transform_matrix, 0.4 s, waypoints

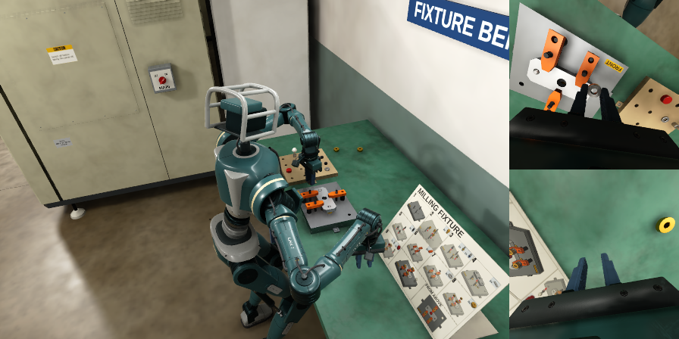R 271 -429 66, -1 0 -100, -95 32 1, 27. L 303 13 126, 0 0 -100, -8 100 0, 23. Base. Camera -285 -1101 1085, 24 78 -57, 93 -36 -11
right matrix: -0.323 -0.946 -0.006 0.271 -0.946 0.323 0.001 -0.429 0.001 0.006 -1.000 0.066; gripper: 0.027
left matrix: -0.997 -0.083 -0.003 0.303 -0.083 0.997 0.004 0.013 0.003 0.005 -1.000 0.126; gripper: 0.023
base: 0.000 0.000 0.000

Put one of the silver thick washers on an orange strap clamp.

right matrix: -0.323 -0.946 -0.006 0.271 -0.946 0.323 0.002 -0.429 0.000 0.006 -1.000 0.066
left matrix: -0.997 -0.083 -0.004 0.288 -0.083 0.997 0.000 -0.013 0.004 0.000 -1.000 0.118; gripper: 0.000
